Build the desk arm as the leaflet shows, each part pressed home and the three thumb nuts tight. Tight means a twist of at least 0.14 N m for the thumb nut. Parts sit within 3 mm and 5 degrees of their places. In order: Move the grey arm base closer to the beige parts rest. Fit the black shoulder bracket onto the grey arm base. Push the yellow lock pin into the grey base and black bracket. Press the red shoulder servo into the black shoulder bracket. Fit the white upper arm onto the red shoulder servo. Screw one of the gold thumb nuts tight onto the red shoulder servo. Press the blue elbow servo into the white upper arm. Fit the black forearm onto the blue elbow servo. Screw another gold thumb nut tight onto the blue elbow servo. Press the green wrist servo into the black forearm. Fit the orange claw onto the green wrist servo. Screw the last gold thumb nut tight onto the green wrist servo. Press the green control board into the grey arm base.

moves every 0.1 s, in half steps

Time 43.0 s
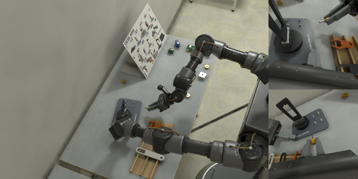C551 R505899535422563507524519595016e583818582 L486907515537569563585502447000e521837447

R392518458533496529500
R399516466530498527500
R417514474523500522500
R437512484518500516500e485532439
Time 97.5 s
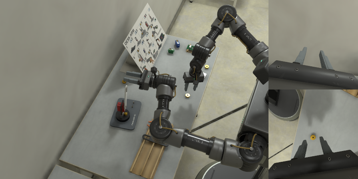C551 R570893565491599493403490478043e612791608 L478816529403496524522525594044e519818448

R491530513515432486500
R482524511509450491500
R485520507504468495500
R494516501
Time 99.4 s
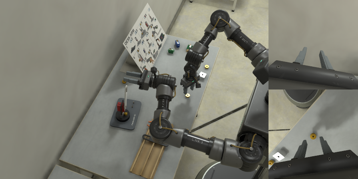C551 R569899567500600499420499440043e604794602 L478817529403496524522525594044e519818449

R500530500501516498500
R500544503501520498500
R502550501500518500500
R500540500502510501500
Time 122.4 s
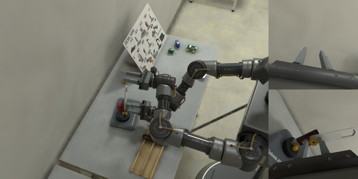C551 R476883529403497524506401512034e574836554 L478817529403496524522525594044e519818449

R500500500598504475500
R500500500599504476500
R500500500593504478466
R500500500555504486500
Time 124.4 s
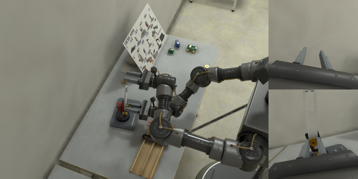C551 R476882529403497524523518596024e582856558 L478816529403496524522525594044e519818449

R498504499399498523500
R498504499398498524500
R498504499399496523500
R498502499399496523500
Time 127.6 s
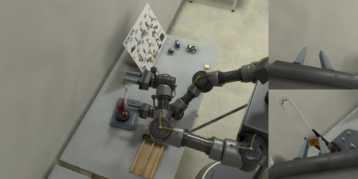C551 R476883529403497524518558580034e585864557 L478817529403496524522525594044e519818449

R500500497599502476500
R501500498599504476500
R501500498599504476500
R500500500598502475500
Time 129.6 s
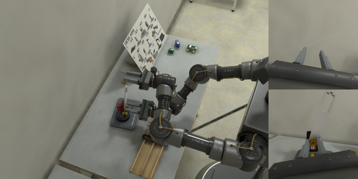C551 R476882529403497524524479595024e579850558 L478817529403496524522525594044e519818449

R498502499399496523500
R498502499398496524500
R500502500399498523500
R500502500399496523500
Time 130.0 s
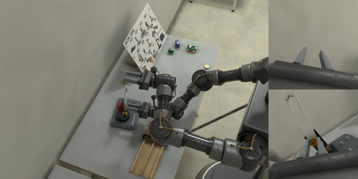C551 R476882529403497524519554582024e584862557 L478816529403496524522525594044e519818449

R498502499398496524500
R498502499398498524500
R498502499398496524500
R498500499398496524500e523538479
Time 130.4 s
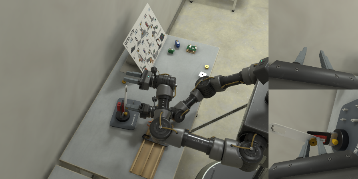C551 R476882529403497524505595531024e590873553 L478816529403496524522525594044e519818449

R498500499398498524500
R498500499400498526500
R499500502400498526500e520532473
R499500502400496526500
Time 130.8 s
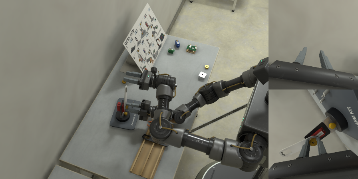C551 R476883529403498524485584448024e595880548 L478817529403496524522525594044e519818449

R499500502406498523500
R500500500442500515500
hold
R500500500497500500500
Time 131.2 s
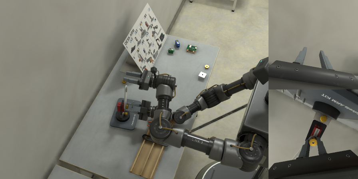C551 R476883529403497525479559422024e597884543 L478817529403496524522525594044e519818449

hold
R500500500502500501510
hold
R499500502500500500500
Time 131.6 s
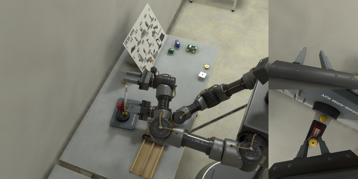C551 R476883529403497524479559422034e597884543 L478817529403496524522525594044e519818449

hold
R500498500506500499500
R501498498541502491500
R503500500580502482500e483476530
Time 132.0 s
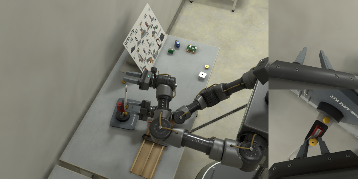C551 R476883528403497524482575436034e596883544 L478817529403496524522525594044e519818449

R502502501595502478500
R499500502599502476500
R500500500599504476500
R500500497601504477500e476460527
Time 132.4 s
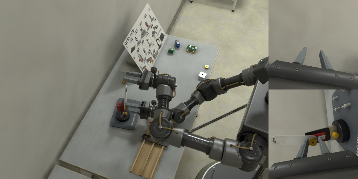C551 R476883529403497524498600507034e592877551 L478817529403496524522525594044e519818449

R500500500599502476500
R499498502598502475500
R500500500599504476500
R501500498598504478500
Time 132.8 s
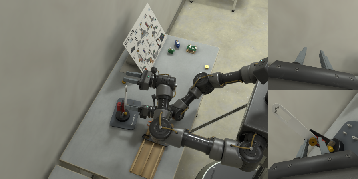C551 R476883529403497524514574566034e587868556 L478817529403496524522525594044e519818449

R500498497599502476500
R500498497600502474500e473444513
R500500500599504476500
R500500500599504476500
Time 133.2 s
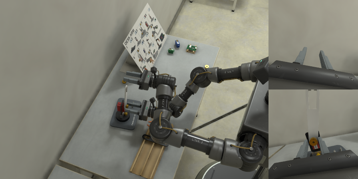C551 R476883529403497524524494597034e582857558 L478817529403496524522525594044e519818449

R500500500599502476500
R500500500599502476500
R500500500599504476500
R501500498598504475500
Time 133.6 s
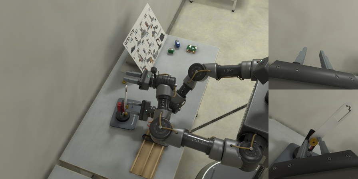C551 R476883529403497524519425564034e577845557 L478817529403496524522525594044e519818449

R501500498598504475500
R500498500594502477466
R500498500558502485500
hold
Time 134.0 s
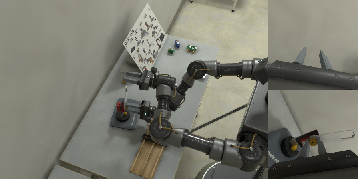C551 R476882529403497524507401515024e574835554 L478817529403496524522525594044e519818449

hold
R500502500492500501500
R500502500457498508500
R500502500420498518500
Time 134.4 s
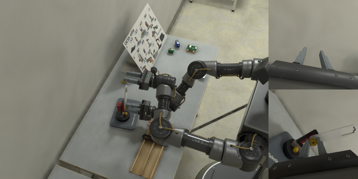C551 R476882529403497525512407536024e574837555 L478816529403496524522525594044e519818449

R500502500402498522500
R500502500398496524500
R500502500399496523500
R500502500398496524500
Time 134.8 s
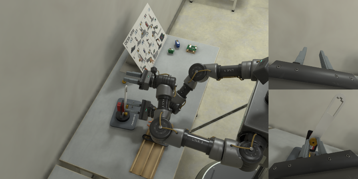C551 R476882529403498524523460589024e578847558 L478817529403496524522525594044e519818449

R500502500398496524500
R500502500399496523500
R500502500396496523500
R500502500399496523500
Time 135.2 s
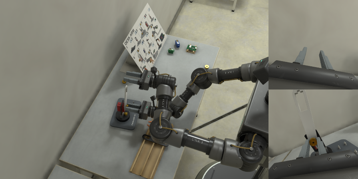C551 R476882529403497524521537591024e583859558 L478817529403496524522525594044e519818449

R500502500401498524500
R500502500401498524500
R498502499399496523500
R498502499398496524500
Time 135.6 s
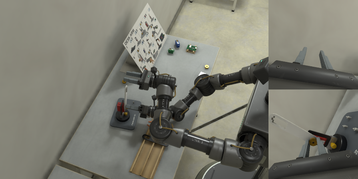C551 R476883529403497524510586549024e589870555 L478816529403496524522525594044e519818449

R500502500398498524500
R499500502405498522500
R499500502425498517500e514524481
R500500500449500512500
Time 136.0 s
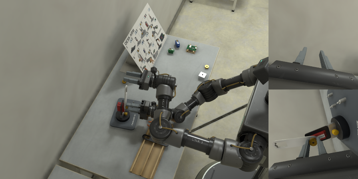C551 R476883529403497524493598480024e593878550 L478816529403496524522525594044e519818449

R500500500460500511500
R500500500463500510500
R500500500463500510500
R500500500466500510500
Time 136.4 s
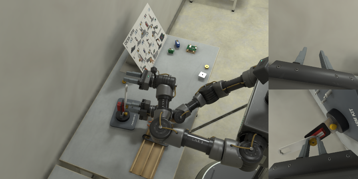C551 R476882529403497524486588455025e595880548 L478817529403496524522525594044e519818449

R500502497478500506500
hold
hold
R498500499500500500500
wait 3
R500500500500500500500
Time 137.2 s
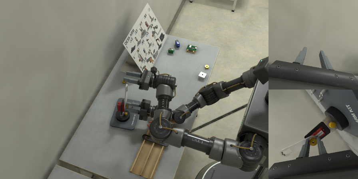C551 R476882529403496525484586451025e595881546 L478817529403496524522525594044e519818449

hold
hold
hold
R500500500500500500513
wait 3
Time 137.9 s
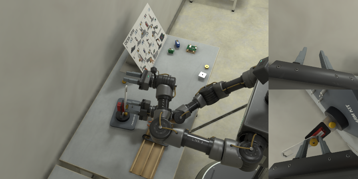C551 R476882529403497525484586451038e595881546 L477817529403496524522525594044e519818448

hold
R504500498
R512502494497498500500
R520502493
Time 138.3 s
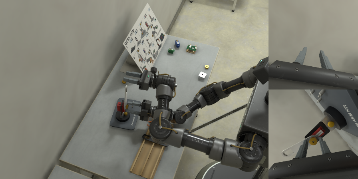C551 R477883528403497524485585450038e596882547 L477817529403496524522525594044e519818448

R528502493497500500500
R536498499503492500500
R541492508511478498500
R552490521522464497500
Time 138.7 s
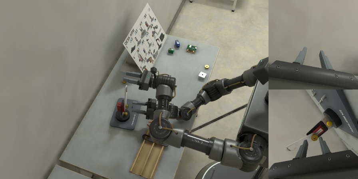C551 R486882529401497513491588453038e602885556 L477817529403496524522525594044e519818449

R568490530528452496500
R576492538534446495500e567446676
R577496547538444493500e567418670
R572506557540444489500e561400646
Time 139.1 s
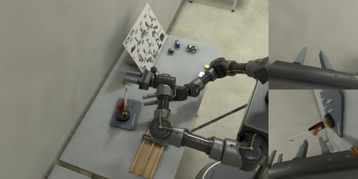C551 R502881538403504475510597477038e616875592 L478817529403496524522525594044e519818449

R566512573543446485500e557388626
R558516590546452481500e546382603
R551520604547460477500
R539522613547470473500
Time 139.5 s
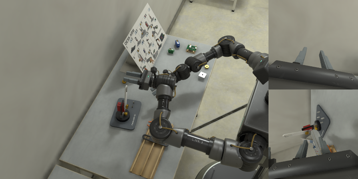C551 R514885558418530451526595516038e627852614 L478817529403496524522525594044e519818448

R528520617548476468500
R523518621546484464500
R519514623544494463500
R518512625544500463500e471410499
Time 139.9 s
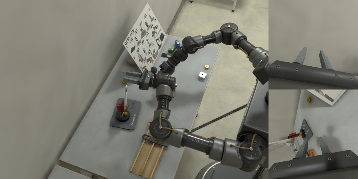C551 R519888580433561458543578545038e627832619 L478817529403496524522525594044e519818449

R518508625544506463500
R518502622543512462500
R520500619541516461500
R524498619540522462500
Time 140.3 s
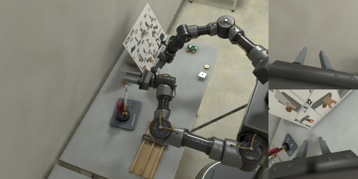C551 R524890609454588489567543561038e618816616 L478817529403496524522525594044e519818449

R528494617540526465500
R533490611538528468500
R539488603536528472500
R537488584530526475500
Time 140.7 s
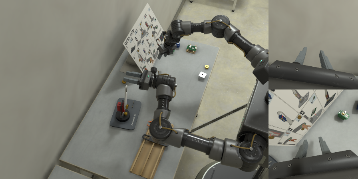C551 R531889630473595516583514554038e609809609 L478817529403496524522525594044e519818449

R532490565526522482500
R521492543517516490500
R510496520
hold
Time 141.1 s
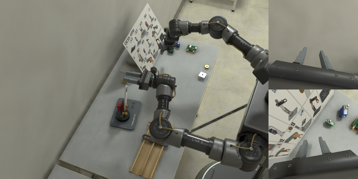C551 R536887639484594530589501545038e605808606 L477817529403496524522525594044e519818449

R500498500501500498500
hold
hold
B503500494
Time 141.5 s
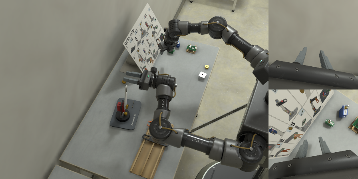C551 R536887639485594530589500545038e604808606 L477817529403496524522525594044e519818449

B512500480
R502502504 L499500504 B522499462
L497504510 B530499448
L498506513 B533498444
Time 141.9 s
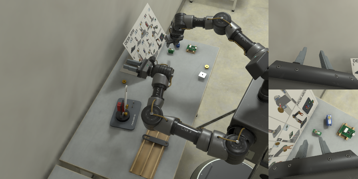C551 R549887658489594532594500534038e611808614 L478817556407496536534525591044e511818466

R500502503 B532498445
B527499455
R502494494 B517500472
hold
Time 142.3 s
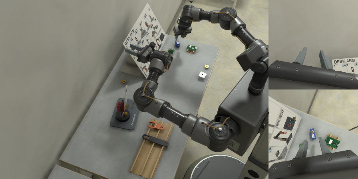C551 R564888674492594533597500523038e622808624 L480817581411496546544525586044e502818491

R496494492 L499496487
hold
hold
hold
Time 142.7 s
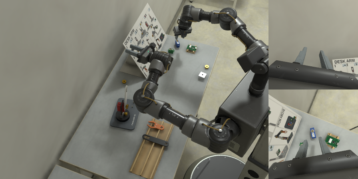C551 R563887672492594533597500523038e621808624 L481816579411496546544525586044e502818491

L499502504
hold
hold
R499508502
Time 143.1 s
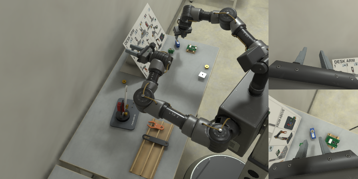C551 R563887673492594533597500523038e621808624 L481816579411496546544525586044e502818491

R496522505
R497526508
R497520508
R498512503
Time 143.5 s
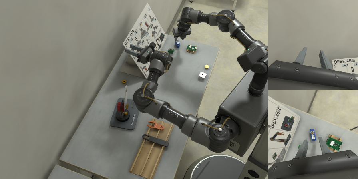C551 R563892674492594533597500523038e620811623 L480817580411496546544525586044e502818491

R498506499
R500502500
hold
hold
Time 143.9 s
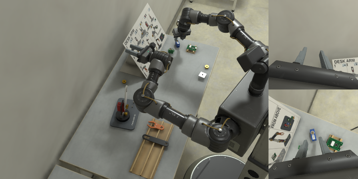C551 R563893674492594533597500523038e619812623 L480817579411496546544525586044e502818491

hold
R499506502
R498516506
R497528510
R498538516503500500500
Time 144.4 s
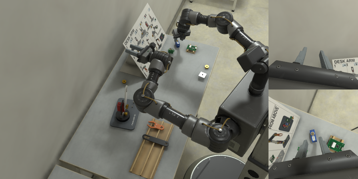C551 R562895675492594533597500523038e617815622 L481816579411496546544525586044e502818491

R498538516
R496536512
R496524509
R499512504
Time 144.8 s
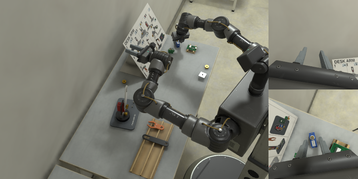C551 R562903678493594534597499523038e614821620 L481817579411496546544525586044e502818491

R499504502
hold
hold
hold
R501498498500500500462
